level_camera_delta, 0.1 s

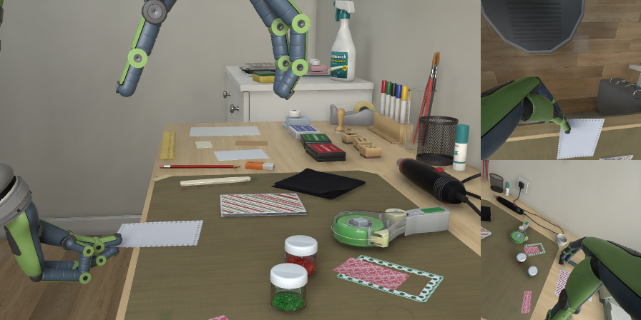R -31 50 465, 0 100 0, 100 0 9, 118, tips 15 -28 141, 23 110 144, 6 110 144. L -186 303 679, 76 31 57, 25 -95 19, 0, tips 16 -30 146, 15 -44 145, 6 -36 78. Camera 303, 0 25 97, 100 0 0

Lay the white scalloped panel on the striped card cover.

R500500500500500500500 L500485501t499489499i502512494m501500496
